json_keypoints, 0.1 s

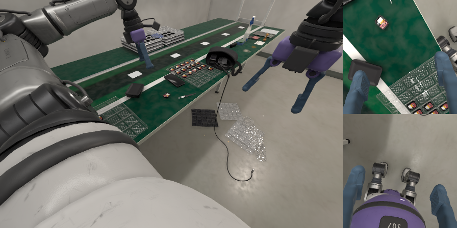R 442 49 293, 0 0 -100, 0 -100 0, 100. L 390 508 245, 9 -18 -98, -33 -93 13, 100. Camera 96 56 493, 47 47 -75, 71 -71 0
{"right": {"points": [442.2, 48.4, 412.8, 442.3, 108.7, 292.9, 442.2, -11.3, 292.7]}, "left": {"points": [378.2, 529.1, 362.6, 369.4, 452.1, 253.1, 409.6, 564.0, 236.9]}}

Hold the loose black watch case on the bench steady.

{"right": {"points": [442.3, 48.4, 412.7, 442.5, 108.6, 292.8, 442.3, -11.4, 292.6]}, "left": {"points": [396.2, 552.4, 324.7, 380.0, 472.1, 218.5, 442.1, 573.2, 200.3]}}
